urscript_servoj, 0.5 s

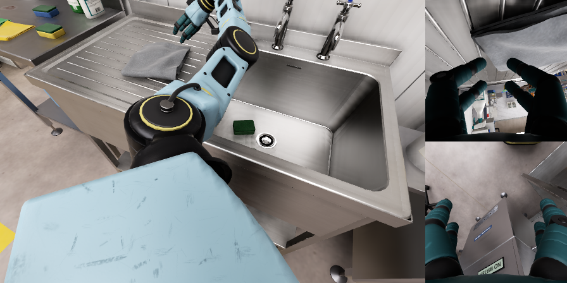R joints 145 54 -126 110 -59 91 136, 418 -242 1033, 0 0 -100, 0 100 0, 112, tips 19 -66 131, 19 66 131, -19 66 131, -19 -66 131. L joints 78 42 64 42 83 86 141, 226 810 971, -55 39 -74, -69 -71 14, 26, tips 18 21 131, 19 -21 131, -19 -21 130, -19 21 130. Torso joints 610. Camera 78 71 1301, 20 56 -80, 94 -34 0
servoj([2.5231, 0.9445, -2.2015, 1.9172, -1.0308, 1.5884, 2.3750]) # right
rq_move(0) # right
set_thumb([0.019, -0.066, 0.131]) # right
set_index([0.019, 0.066, 0.131]) # right
set_middle([-0.019, 0.066, 0.131]) # right
set_ring([-0.019, -0.066, 0.131]) # right
servoj([1.3700, 0.7275, 1.1213, 0.7335, 1.4552, 1.5025, 2.4662]) # left
rq_move(196) # left
set_thumb([0.018, 0.021, 0.131]) # left
set_index([0.019, -0.021, 0.131]) # left
set_middle([-0.019, -0.021, 0.130]) # left
set_ring([-0.019, 0.021, 0.130]) # left
set_torso([0.610])

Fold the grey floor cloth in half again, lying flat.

servoj([1.3291, 0.7854, 1.1139, 0.6042, 1.4354, 1.4694, 2.5600]) # left
rq_move(189) # left
set_thumb([0.018, 0.022, 0.131]) # left
set_index([0.019, -0.022, 0.131]) # left
set_middle([-0.019, -0.022, 0.131]) # left
set_ring([-0.019, 0.022, 0.131]) # left
